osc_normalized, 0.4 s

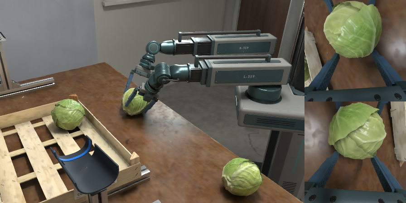R 620 121 62, 27 49 -83, 85 28 44, 80. L 584 229 61, 51 -22 -83, -85 -29 -44, 80. Camera 309 1359 752, 15 -85 -50, -98 -19 1

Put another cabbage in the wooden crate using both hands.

[0.007, -0.023, 0.239, -0.009, -0.014, -0.013, -1.00, -0.008, 0.024, 0.238, 0.016, -0.006, 0.019, -1.00]
